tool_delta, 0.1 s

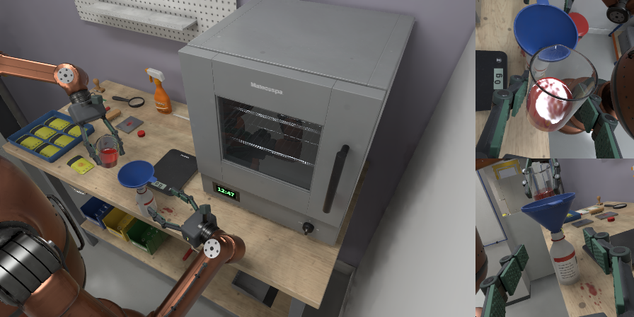R -254 785 617, -78 0 63, 63 0 78, 86. L -443 699 752, 35 80 -49, -72 -11 -69, 66. Camera 933, -2 70 72, 100 3 0

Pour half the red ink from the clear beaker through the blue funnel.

R500500500500500500500 L524500489498479496491
